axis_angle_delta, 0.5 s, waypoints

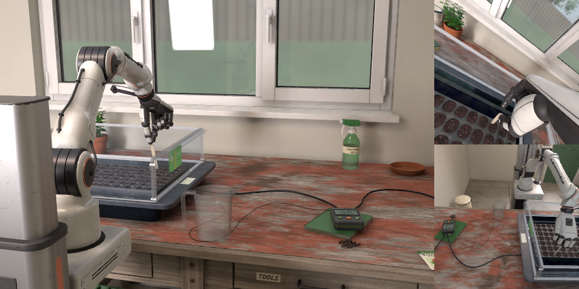R 857 102 196, 0 1 -100, 99 -13 -1, 3, tips 22 51 176, 31 89 177, 1 61 104, -16 57 93, -31 56 84. Camera -1033 -688 628, 94 26 -22, 27 -96 -1

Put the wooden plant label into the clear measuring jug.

position: -0.1 0.0 -1.9; rotation: -0.07 0.02 -1.00 4.3; gripper: 0.0; thumb: 0.2 1.7 -0.6; index: 0.2 -1.2 -0.5; middle: 0.0 -0.1 -0.4; ring: 0.0 0.0 -0.2; little: 0.1 0.0 -0.4
